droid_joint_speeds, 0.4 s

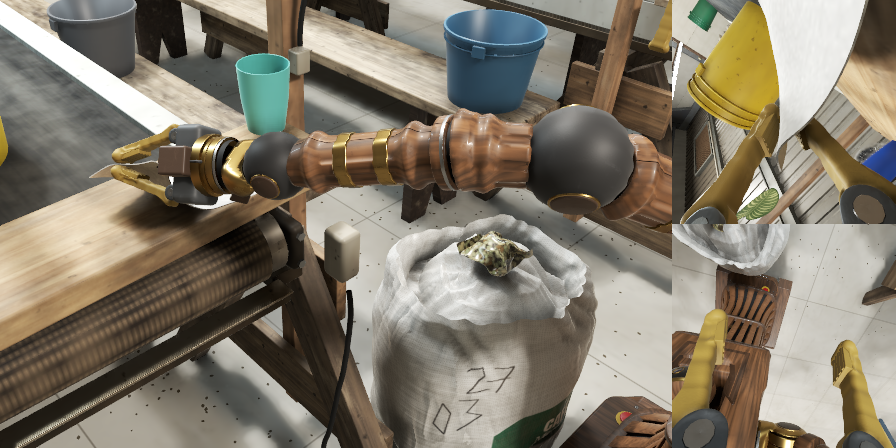R joints 132 36 86 101 127 103 -111, 375 -144 958, 0 0 -100, 0 -100 0, 100. L joints 139 48 0 59 -23 5 42, 645 696 927, 88 41 -23, -41 45 -79, 2. Torso joints 136. Camera -31 983 1344, 59 -55 -59, -68 -74 1

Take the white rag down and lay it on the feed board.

[0.00, 0.00, 0.00, 0.00, 0.00, 0.00, 0.00, 0.00, 0.00, 0.00, 0.00, 0.00, 0.00, -0.01, 0.00, 0.58, 0.000]
